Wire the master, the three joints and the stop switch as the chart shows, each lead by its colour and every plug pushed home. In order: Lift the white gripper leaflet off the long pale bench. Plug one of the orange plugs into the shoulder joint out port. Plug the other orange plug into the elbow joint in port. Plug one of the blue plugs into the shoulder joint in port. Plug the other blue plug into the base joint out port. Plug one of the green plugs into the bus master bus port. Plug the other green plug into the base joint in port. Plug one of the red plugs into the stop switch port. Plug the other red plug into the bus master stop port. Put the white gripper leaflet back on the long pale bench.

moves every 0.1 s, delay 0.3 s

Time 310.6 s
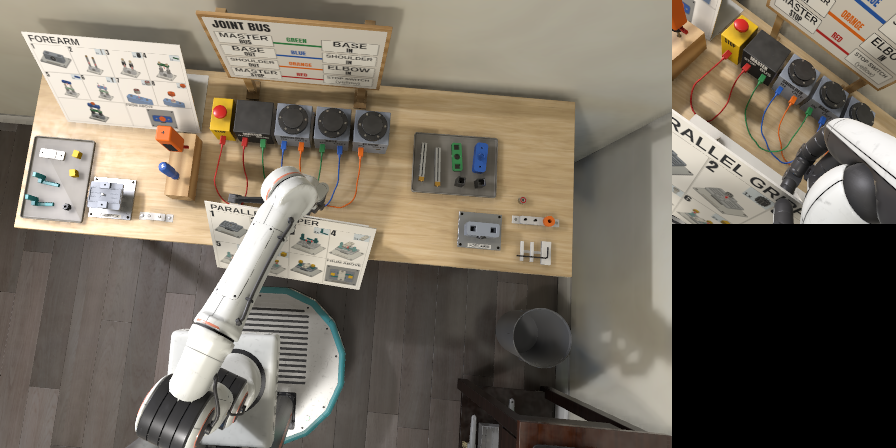C582 R471785293493586450513550585000t525556654i528574657m510564589r485561579l469560572e436694202

Re500496500
hold
hold
hold
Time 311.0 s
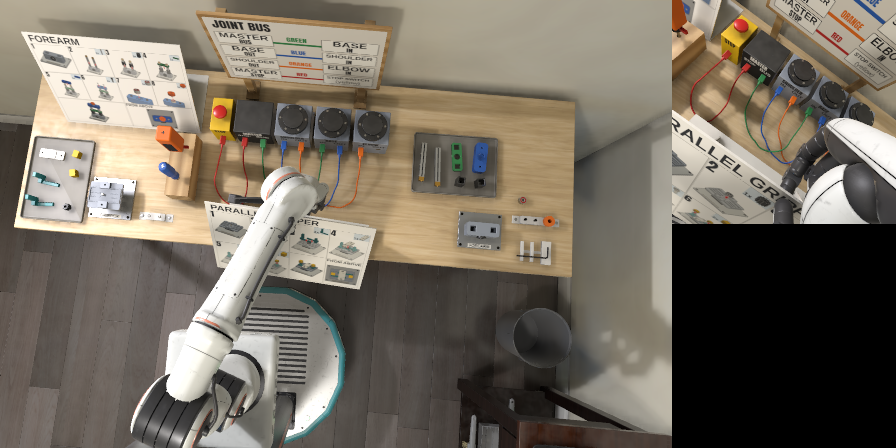C582 R471785293493586450513550586000t525556654i528574657m510564589r485561579l469560572e436690203

hold
R501503506496499501500
R502508512492497503500
R503511514490496503500
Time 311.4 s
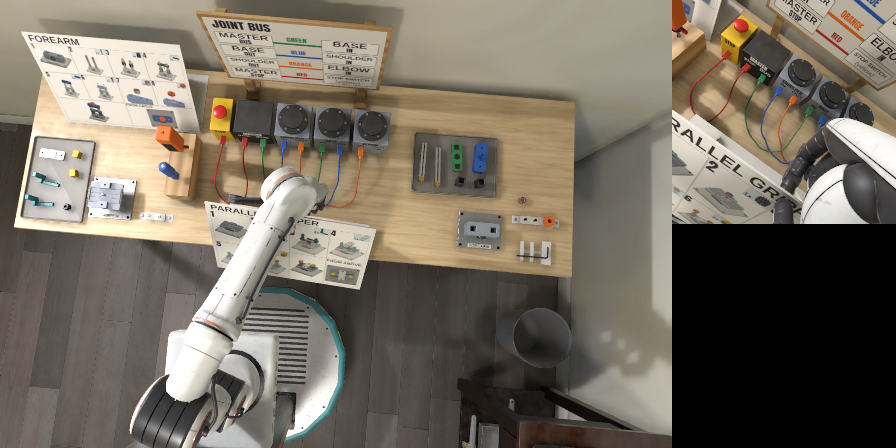C582 R471785292493587450513550586000t525556654i528574657m510564589r485561579l469560572e436689203

R503510513491497503500
R502508511492498503500
R501505508494498502500
R500502503
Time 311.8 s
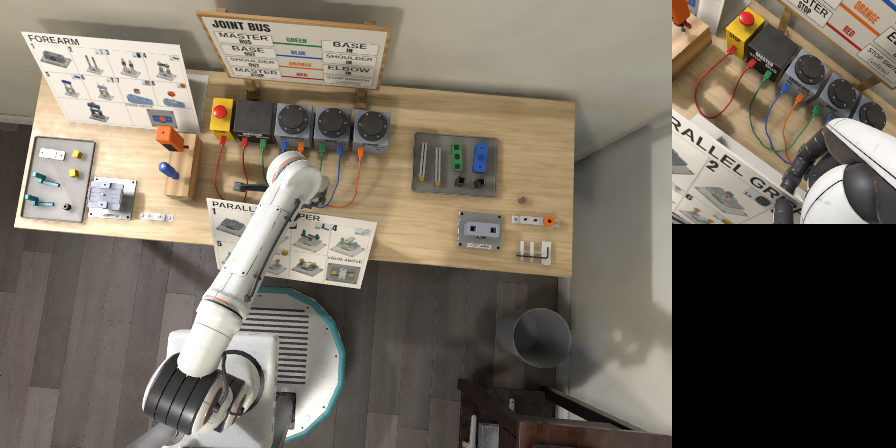C582 R472788296493581442508558581000t525556654i528574657m510564589r485561579l469560572e440692213

hold
hold
hold
hold
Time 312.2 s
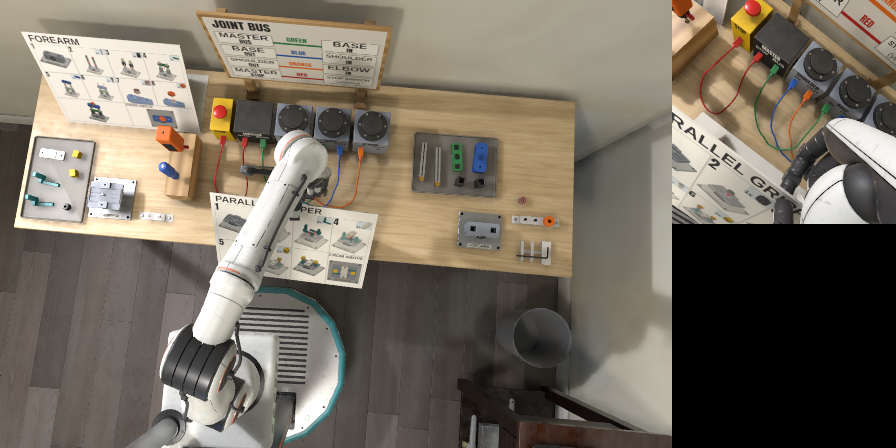C582 R473791300493576436504565576000t525555654i527574657m510564589r485561579l469560572e443695222

hold
hold
R499498498
hold
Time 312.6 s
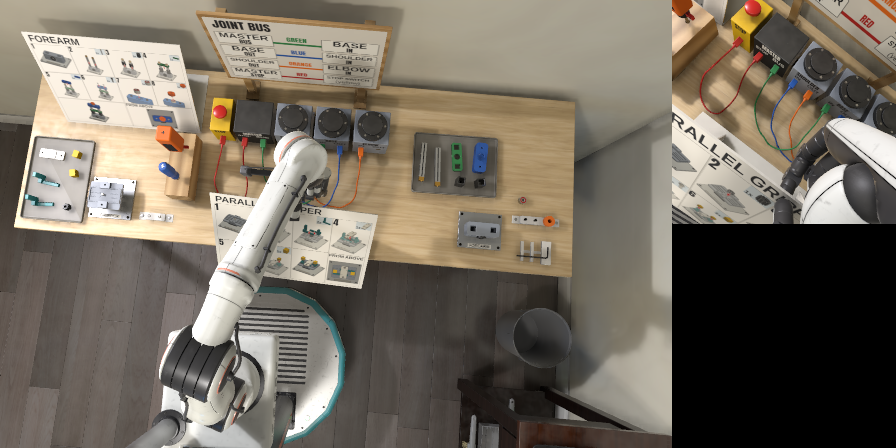C582 R472791300493576436504564576000t525555654i527574657m510564589r485561579l469560572e443695222

hold
hold
R499499500499500500500
R497500501498500498500
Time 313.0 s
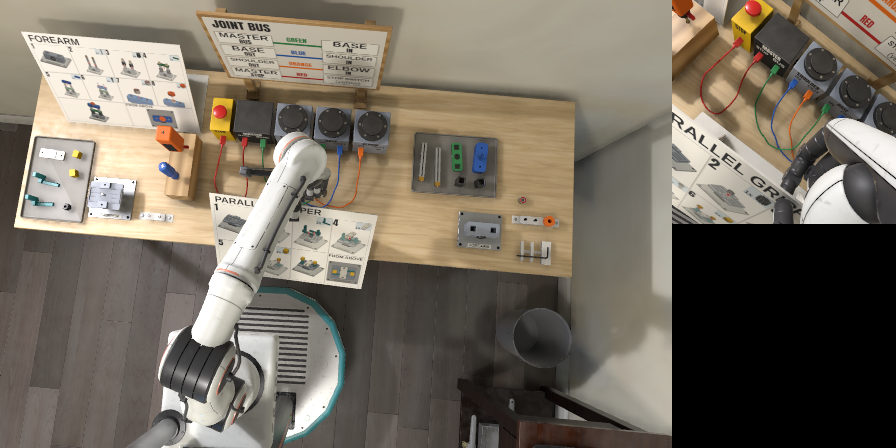C582 R472791299493576436504564576000t525556654i527574657m510564589r485561579l469560572e443695221

R496501502
R497501501498500499500
R499501499499500499500
R499502498
R500501498t503523486i504480487
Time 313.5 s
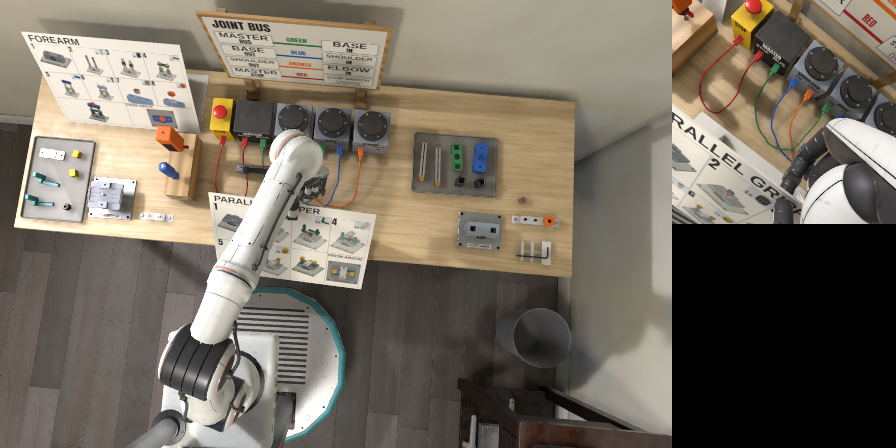C582 R471791300494576435506565575000t525556654i527574657m510564589r485561579l469560572e443695222

R500501499
R500499499
hold
hold
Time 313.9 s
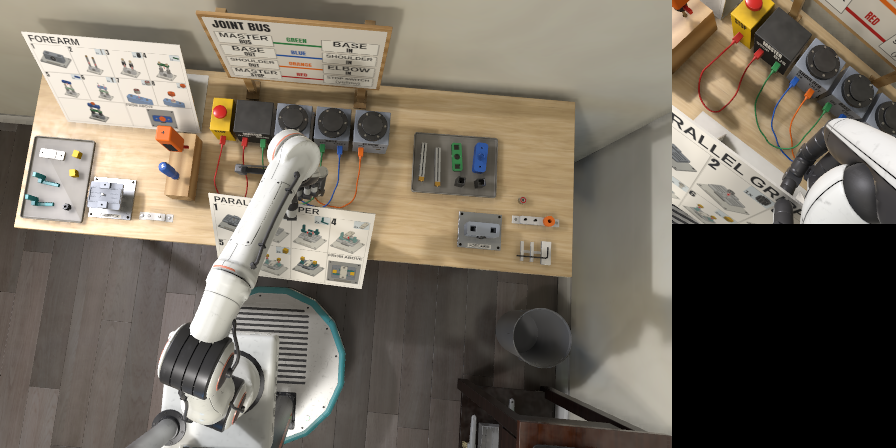C582 R471792300495575435506566575000t524555654i527574657m510564589r485561579l469560572e443695222

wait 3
R500499502
R501499506
R501499509
R501499511
R501499514
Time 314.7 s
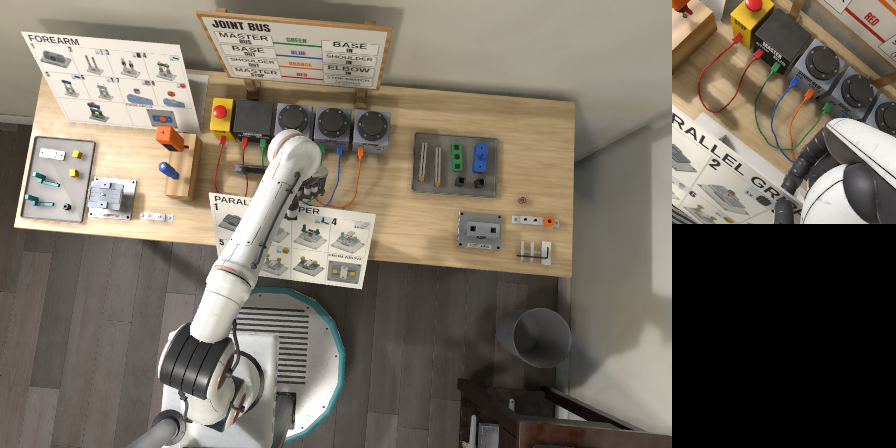C582 R471792300495576435506565575000t524555654i526574657m510564589r485561579l469560572e443696223

R501499516
R502499516
R502499515
R502499515
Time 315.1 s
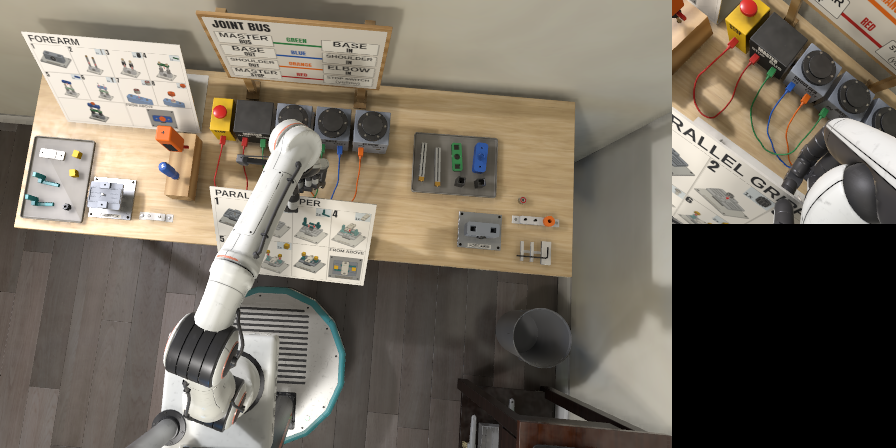C582 R472792306495575434506566575000t524556654i526574657m510564589r485561579l469560572e444698227

R501499514
R501499511
R500499509
R501499507
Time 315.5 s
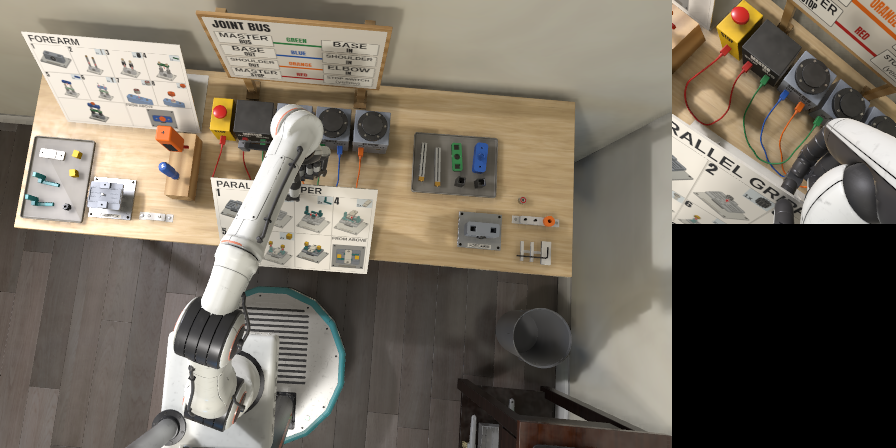C582 R472792313495575434506566575000t524556654i526574657m510564589r485561579l469560572e446702234

R501499505
R500499503
hold
R500499499
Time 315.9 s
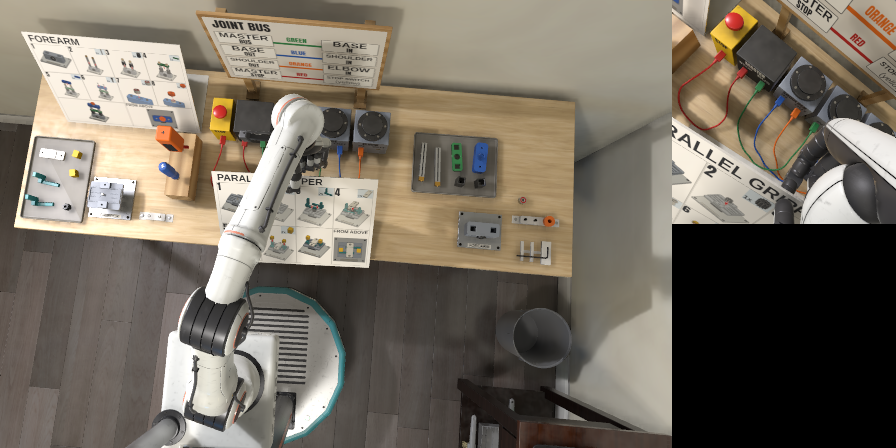C582 R473792318495575434506566575000t524556654i526574657m510564589r485561579l469560572e447704238

hold
hold
R500499501501500501500
R500498502502501501500
R501498503502501500500
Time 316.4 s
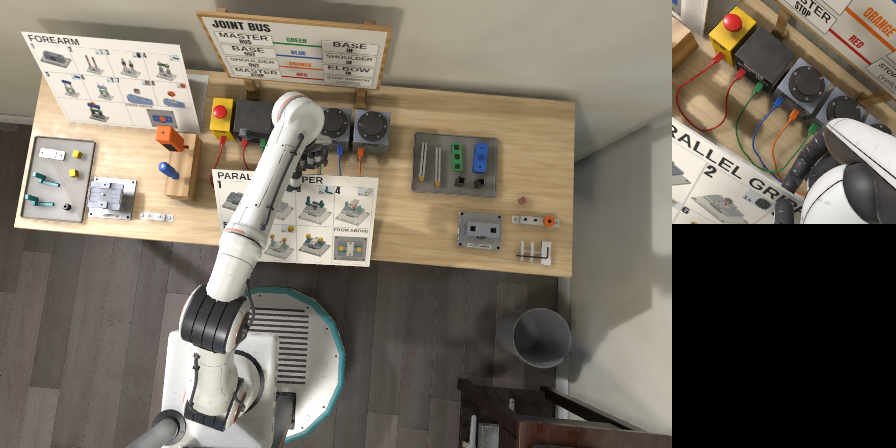C582 R473792319495575434506566575000t524556654i526574657m510564589r485561579l469560572e447705238

R501498504503501500500
R501498505504502500500
R501498505504502500500
R501498505504502500500
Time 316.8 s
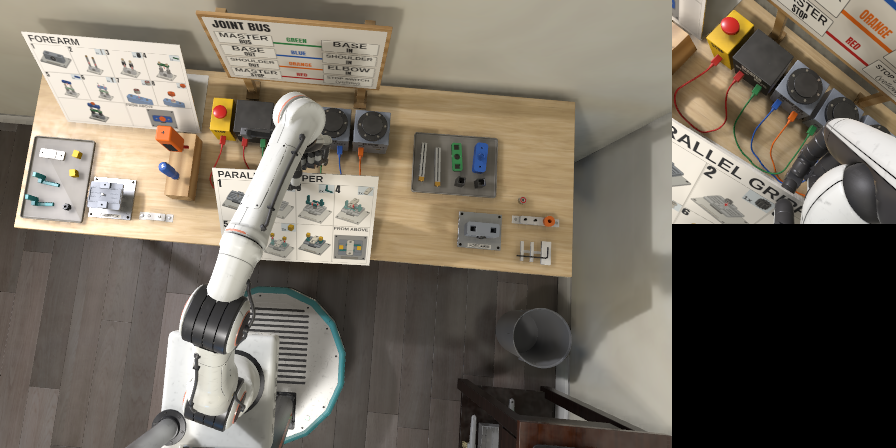C582 R473792319494576435507565576000t524556654i526574657m510564589r485561579l469560572e447705238

R502498505504502500500
R502498505505502500500
R501499505
R501499503503501501500
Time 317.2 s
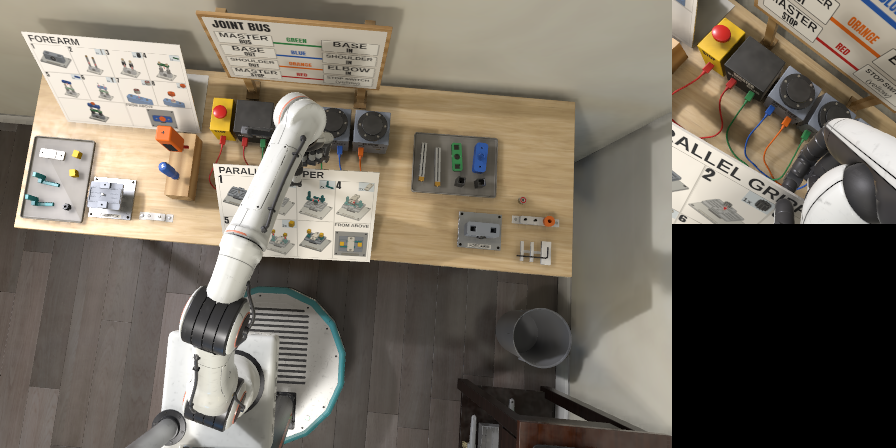C582 R473792322492579439510561578000t524556654i526574657m510564589r485561579l469560572e447704238

R500499502503501501500
R500499501
R500499500
hold
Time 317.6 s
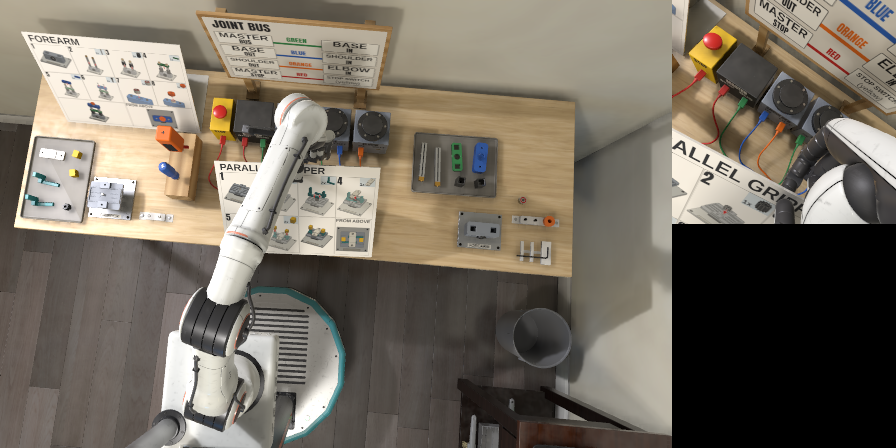C582 R474792325491581443512558581000t523556654i526574658m510564589r485561579l469560572e447704237

hold
R500499497
R500499495501499500500
R499499491
R499499489502499501500
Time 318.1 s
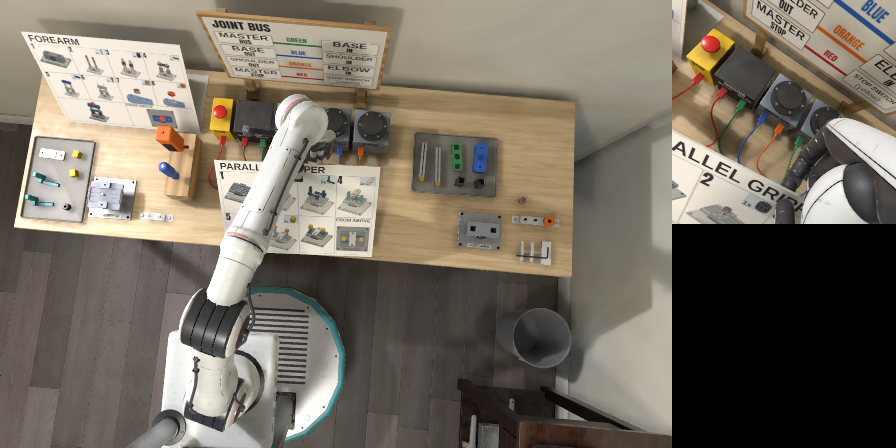C582 R474792325491582444512557581000t523556654i526575658m510564589r485561579l469560572e447704237

R499499486502498501500
R498500485
R498500485501498500500
R498501485
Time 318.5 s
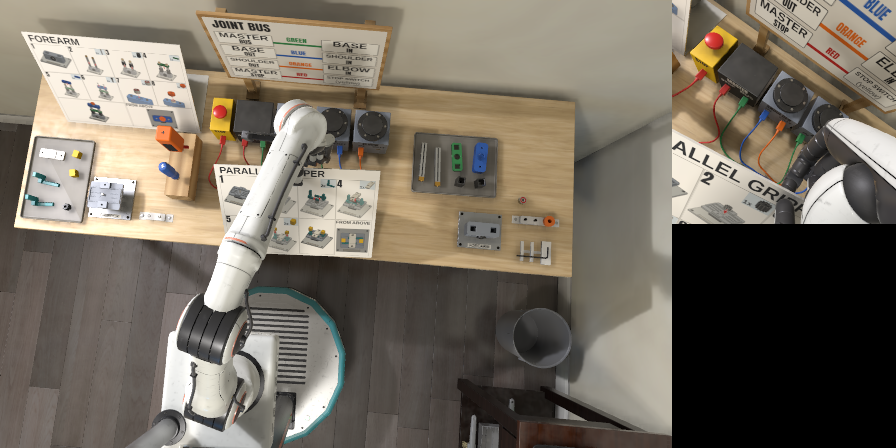C582 R474792322491583444511556582000t523556654i526574658m510564589r485561579l469560572e446702234

R498501485
R498501486500498501500
R498501488
R498501490500499500500
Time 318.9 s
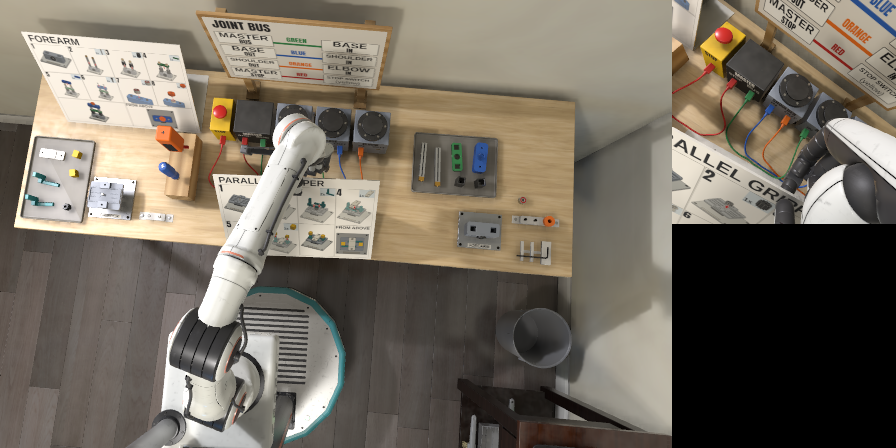C582 R473793316493583445510555583000t523556654i526574657m510564589r485561579l469560572e445698228

R499501493
R499500495
hold
hold
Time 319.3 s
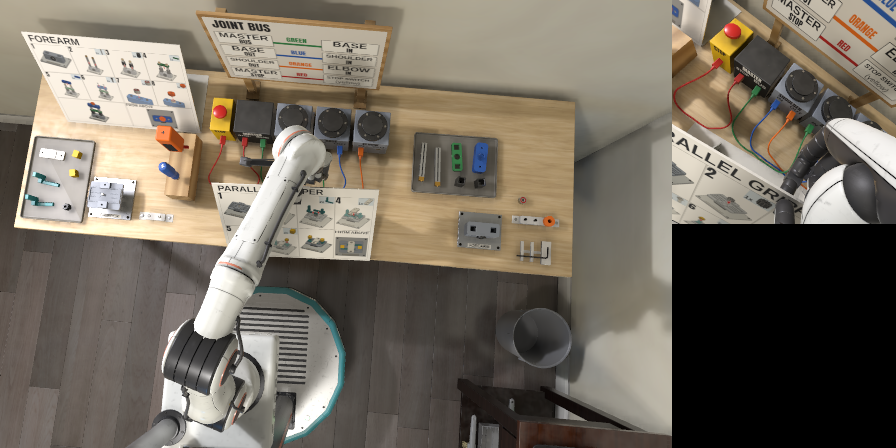C582 R473793311493584446508554584000t523556654i526574657m510564589r485561579l469560572e444696224

hold
R500499499501500500500
hold
hold
hold
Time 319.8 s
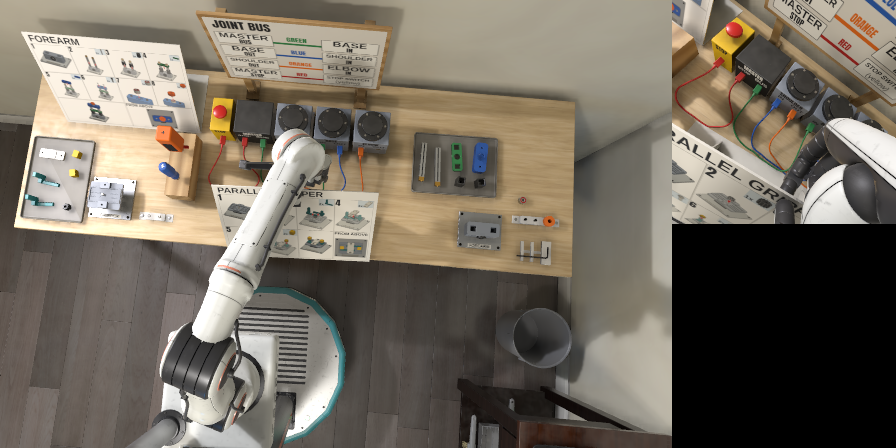C582 R473793310493584446508554584000t523556654i526574657m510564589r485561579l469560572e443696223

R500499499498500500500t505520488i504481487
Rt502509495i502491495
Rt500499500i500500501
Ri499501500
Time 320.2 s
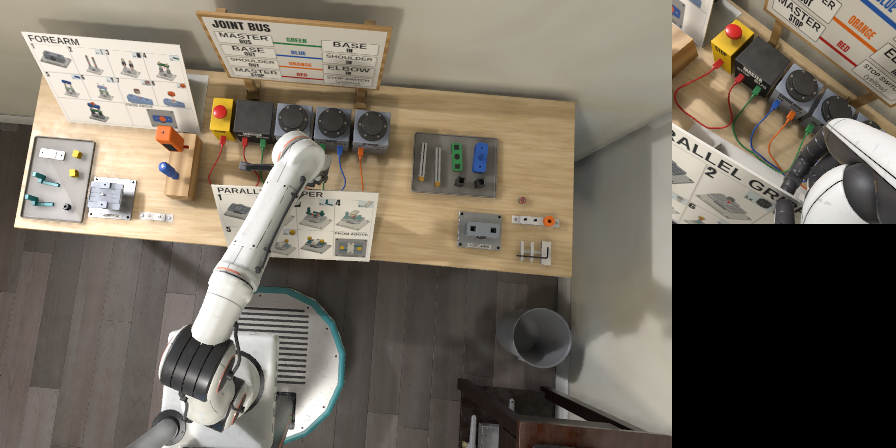C582 R473793310493585447508553585000t523556654i526574657m510564589r485561579l469560572e443695222

Rt499499500i499502500
Rt500499499i500503499r501500500l499500500
Rt500497500i499504500
Rt501490501i499511499m500499507r501498506l500498505
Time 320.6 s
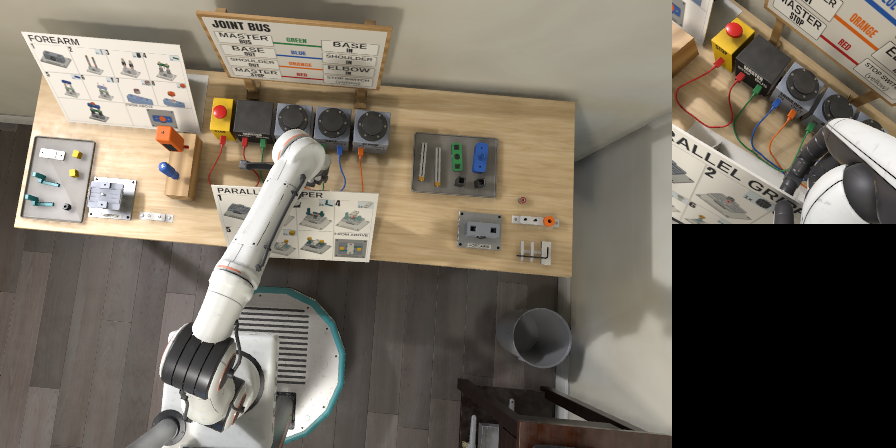C582 R473793310493584446508554584000t523553655i526575658m510564589r485561579l469560572e443696223

Rt502487502i499511500m500497510l502496507
Rt502488501i499508499m499499512r499498510l503496506
Rt501498499m499500509l501499506
Rt500505498m500500503r499501505
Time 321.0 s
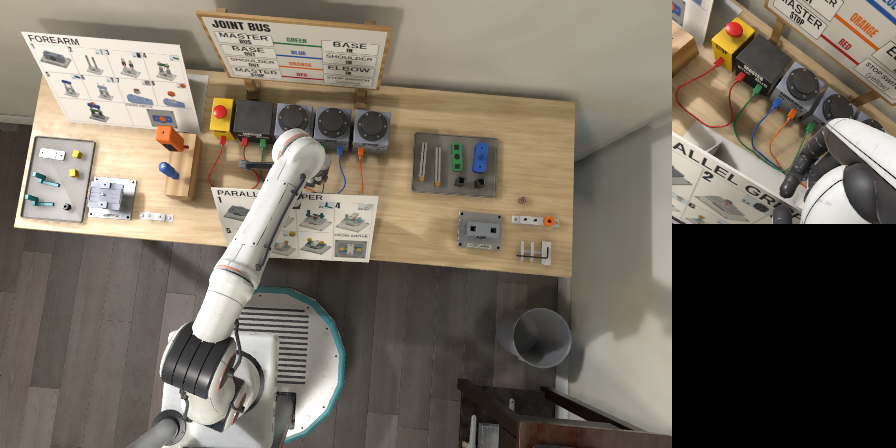C582 R473793310493584446508554584006t524546655i525584657m510562593r487559583l468558575e443696223

Rt500505499i500501500m500500503r500500503l500501504
R500492504499500499500t499497500i499506500l501500502
R500482510t500499500i500502500r500499502l501500502
R498475513503497494500t499494500i499505500m500501501r500499502l501499501
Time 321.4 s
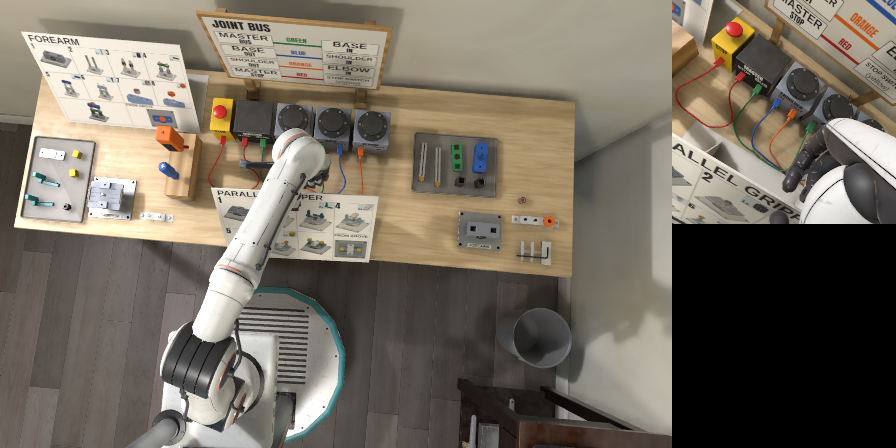C582 R473793310493584446508554584013t525541655i525589657m509561603r486558590l469556582e443696223

R497474511507495486500t499491501i499509501
R495478507511493480500t495486510i497514511
R494486502514491478500t497486518i498516521
R494490499516489479500t501484518i499515517
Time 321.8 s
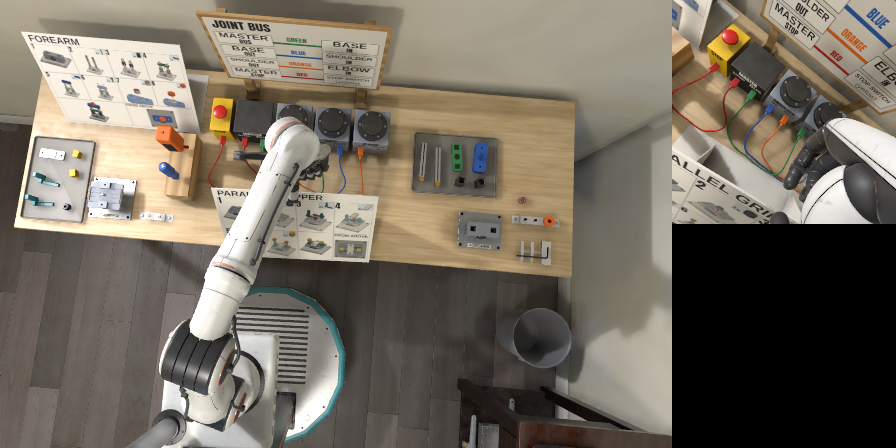C582 R473786315500585448509552585018t524539655i524595657m509562605r486557594l470556584e443696224

R495491499518489481500t502485511i500509507
R496491498519488484500t500490504i500508501
R497492498519487487500t501496501
R498492498519487490500t500498500
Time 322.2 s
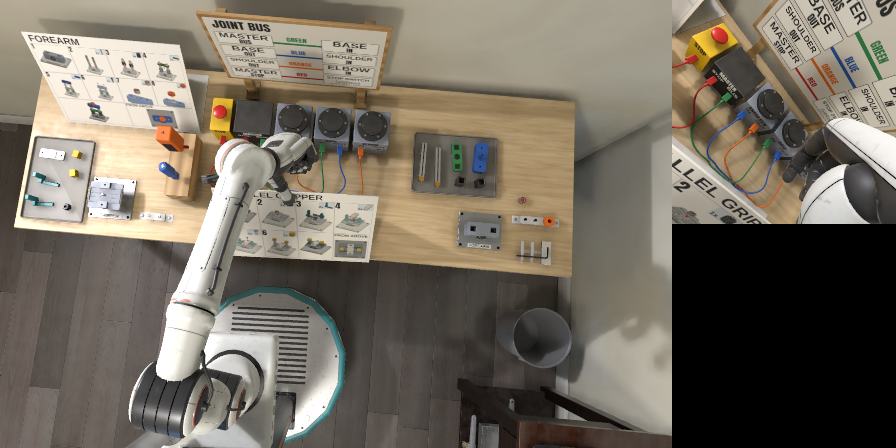C582 R473780317533589469510530595050t522518674i521616677m509562605r486557594l470555585e434690209

R498493498518488492500t499499500
R499493497517488495500
R500494498516488497500
R500496498512490498500
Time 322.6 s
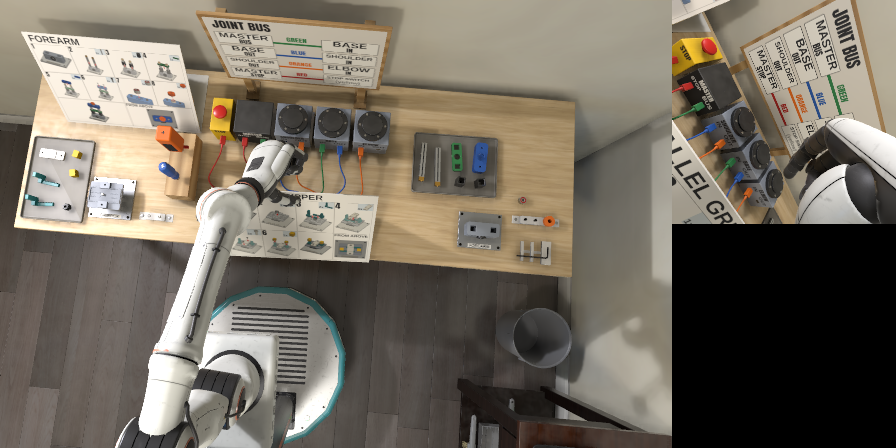C582 R473777319551586497498504600059t523512677i521622678m509562605r486557594l470555585e430688189

R500498499507493500500
R501498500505495501500
R503496501505497500500
R503496500505497499500
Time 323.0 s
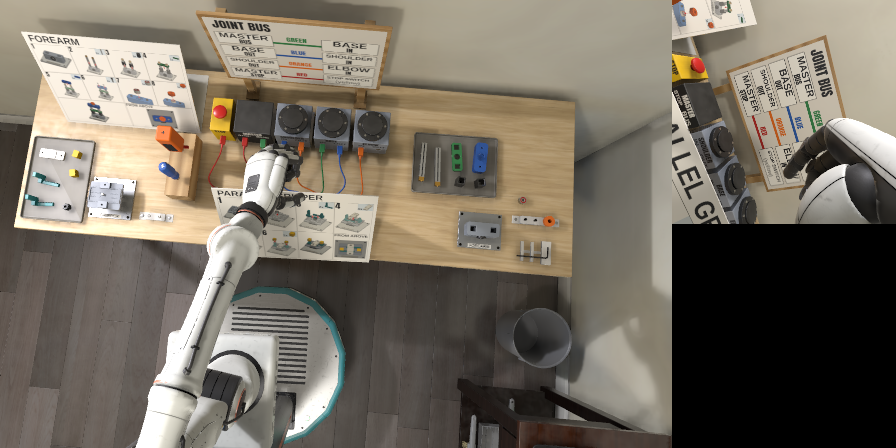C582 R473773320554580527479481596060t521511677i521622678m509562605r486557594l470555585e427689177

R500498499504496500500
R499499497504493501500
R500498496505490503500
R502498495505488505500
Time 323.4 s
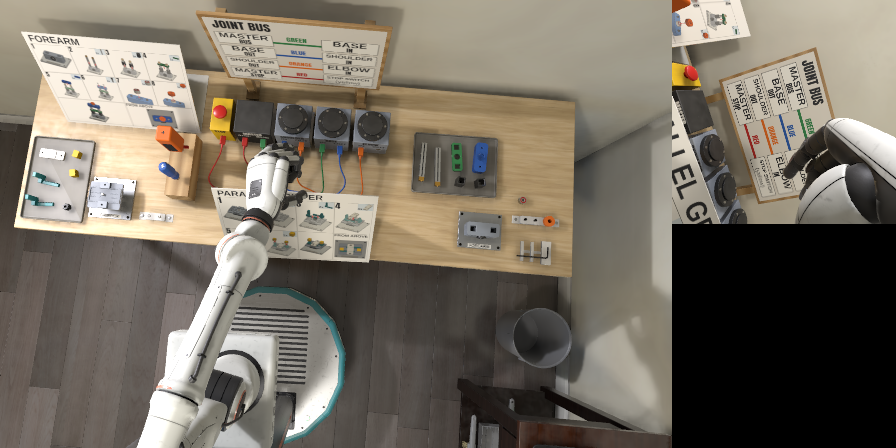C582 R473772321553578535474475593060t521511677i521622678m509562605r486557594l470555585e425689175

R502500493504487506500
R502501493502487506500
R503502492500486506500
R504503491498485507500
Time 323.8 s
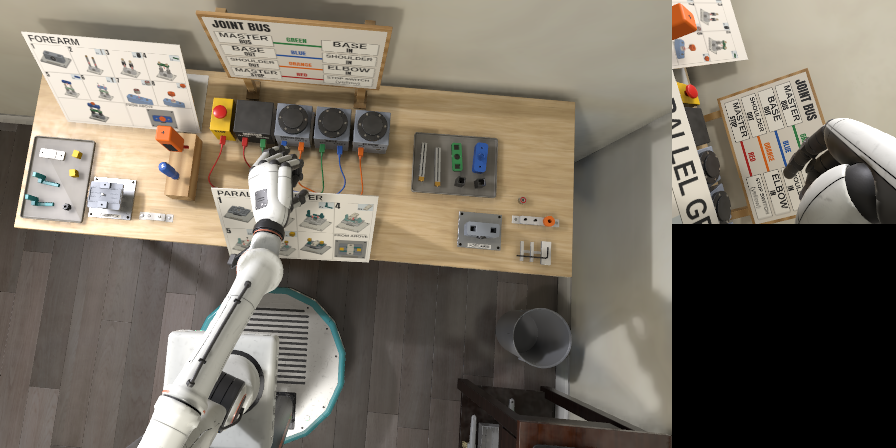C582 R473771320543576549461466586060t521511677i521622678m509562605r486557594l470555585e423690174

R504502491495484508500
R504502493492483507500
R504502493491482506500
R504501494489480506500
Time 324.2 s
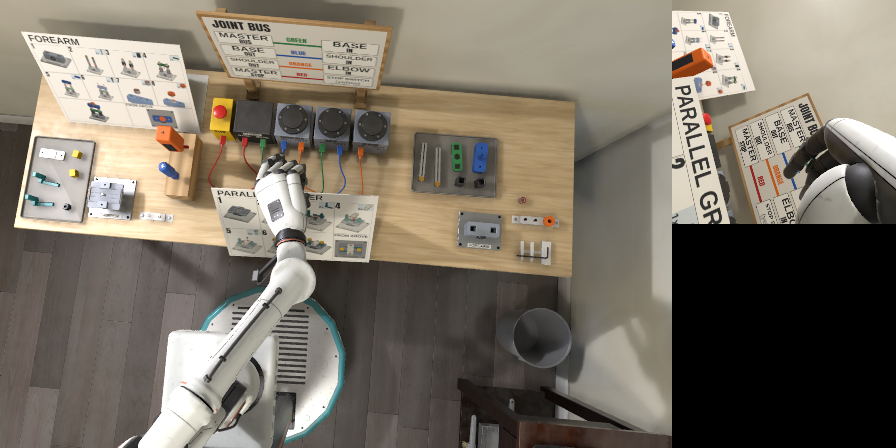C582 R473772316523579557447462575060t521511677i521622678m509562605r486557594l470555585e423689180

R503501494487478504500
R503501495485476502500
R503501496484476500500
R502502497484477497500
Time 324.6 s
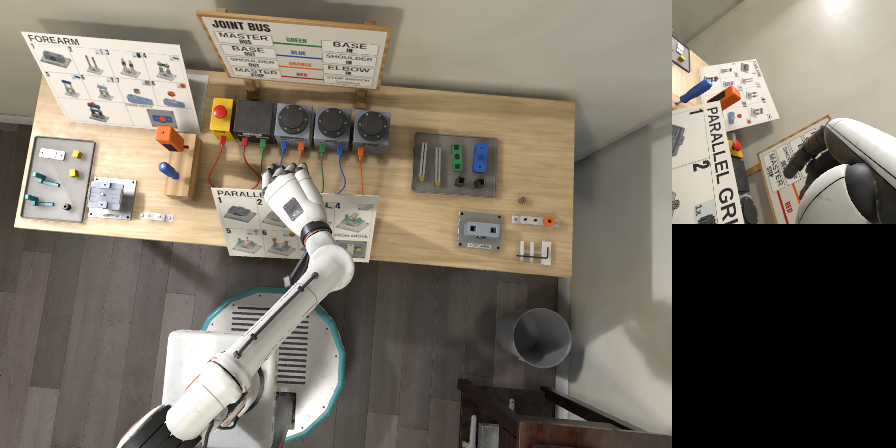C582 R473773312501588548429467562060t521511677i521622678m509562605r486557594l470555584e432688191

R500503497485477495500
R498507494486477494500
R496513490486477493500
R494523484492482495500
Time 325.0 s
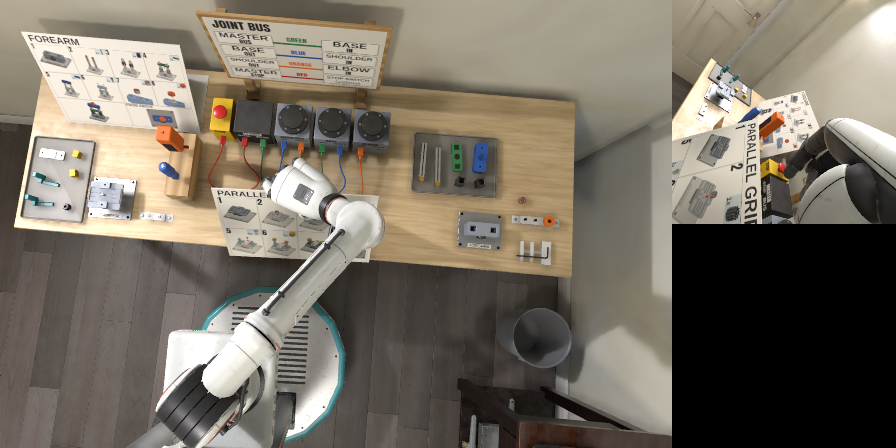C582 R473774309491596525410481540060t521511677i521622678m509562605r486557594l470555584e445691206

R493535476500488499500
R493541470507495501500
R493542469510500502500
R492541471511502501500
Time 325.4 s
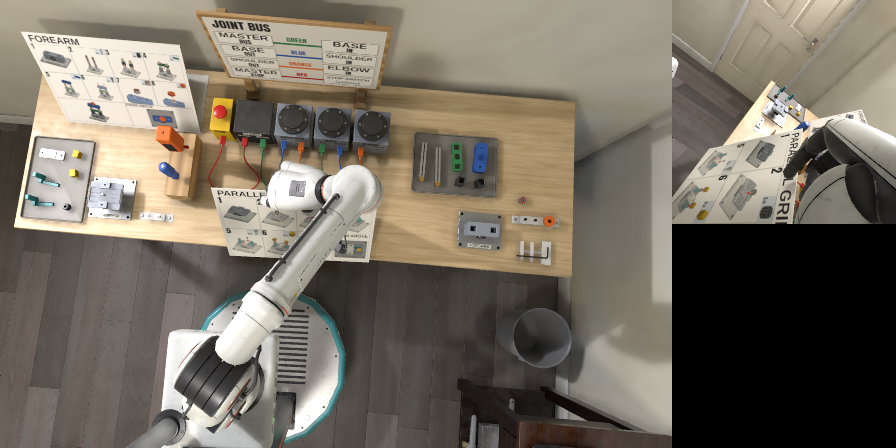C582 R472781303494600508401493515060t521511677i521622678m509562605r486557594l470555585e450695216

R492541471511501499500
R492541471510501496500
R492541471510501495500
R492539472508499494500
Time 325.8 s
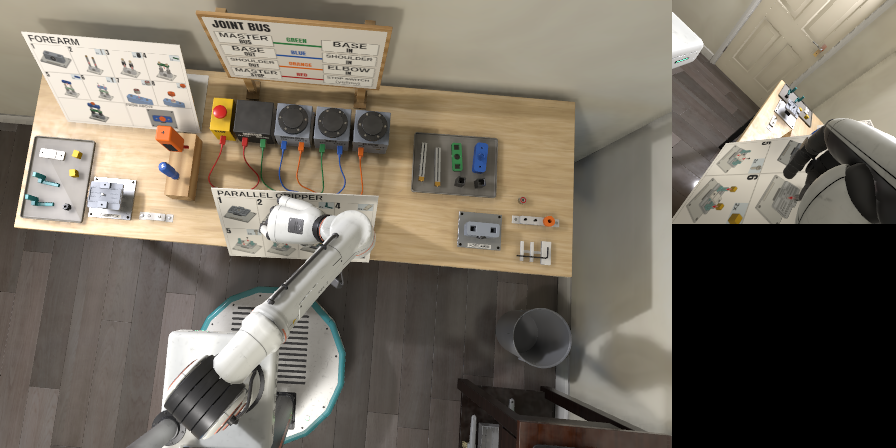C582 R469800291492598520401490511060t521511677i521622678m509562605r486557594l470555584e447692209

R493538474507498493500
R495535482505499494500
R496534490502499496500
R499529497
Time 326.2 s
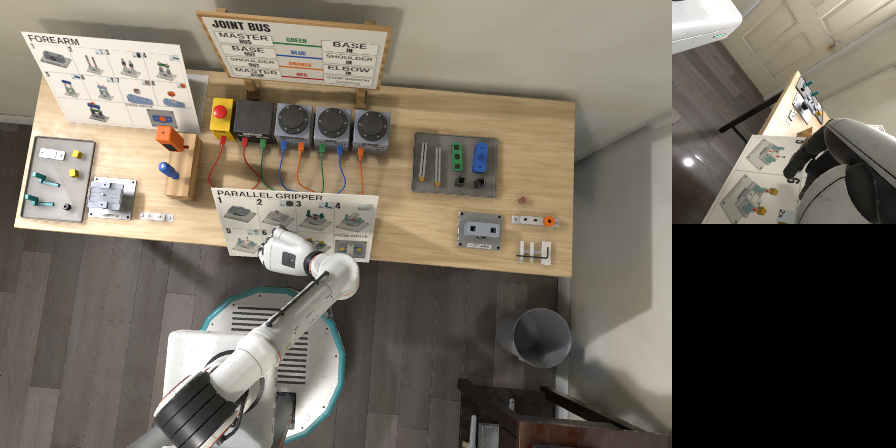C582 R466818280498594535401494511060t521511677i521622678m509562605r486557594l470555584e444690204

R500521500
R500512501
R499504500500500499500
hold
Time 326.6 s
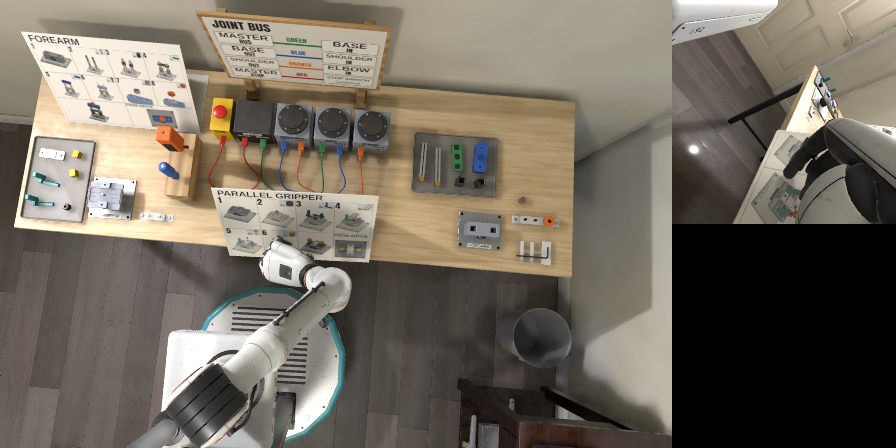C582 R465833275503592539400500509060t521511677i521622678m509562605r486557594l470555584e448692206

hold
hold
R500500500
hold
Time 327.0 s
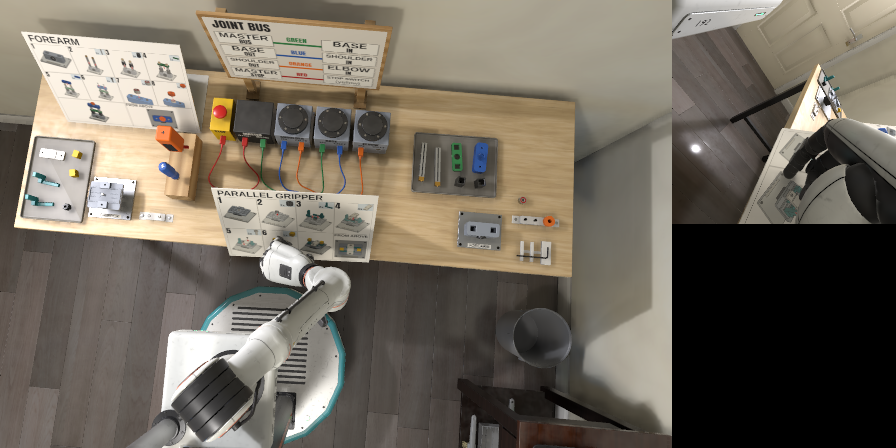C582 R465836275504592539400501509060t521511677i521622678m509562605r486557594l470555584e450693208

R500501501
hold
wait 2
R501499502
R501499505
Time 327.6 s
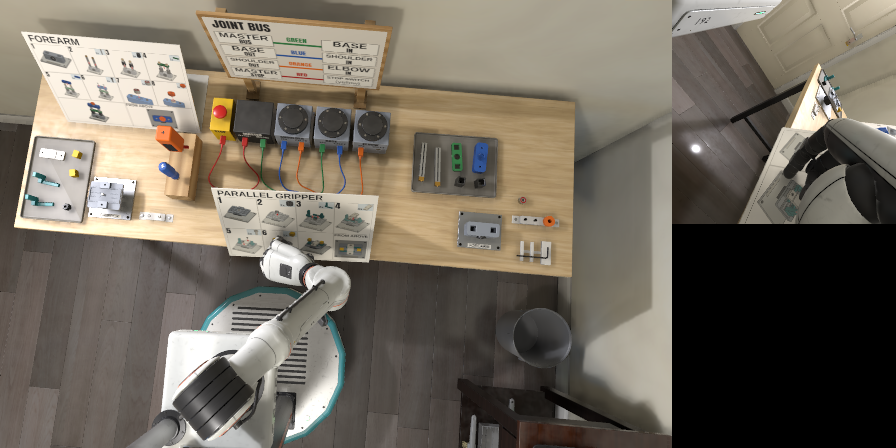C582 R465837275504592539400501509060t521511677i521622678m509562605r486557594l470555584e450693209

R500500508
R500500509
R501499510
R502500512500501500500
R501500514i499499501
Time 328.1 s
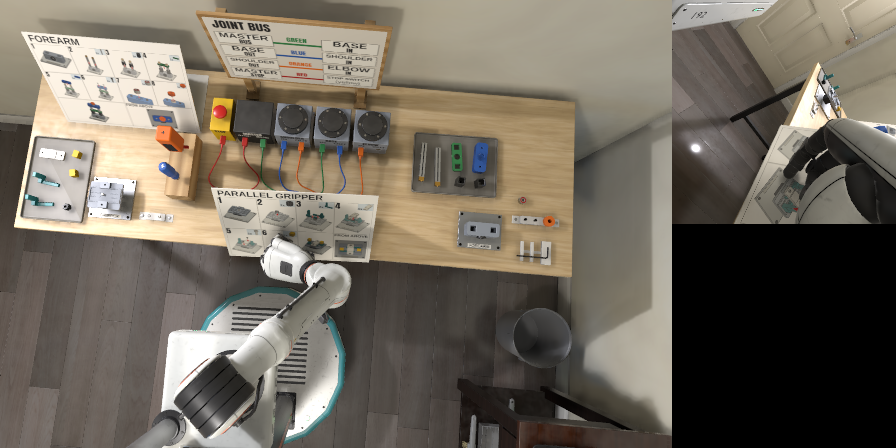C582 R465836277504592539400501509060t521511677i522622678m509562605r486557594l470555584e451693210

R501500515501501500500
R501500516501502500500
R501500515t499501500
R501500514t500508500i501493500m500500498r500500498l500500498
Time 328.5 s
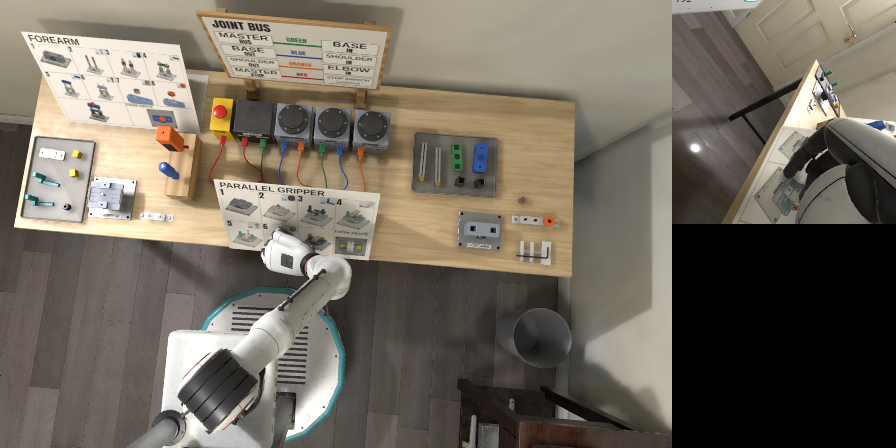C582 R465836281504592539400500509060t522511677i522623678m509562605r486557594l470555584e452694212

R502500514t500516499i501485499m500499495r500500496l501500496
R502500514t500523498i501479498r500500496
R501500514t499511499i500489499m500500495r500500496l501501496
R500500512t499498500i500502500m500500495r500500496l501501496
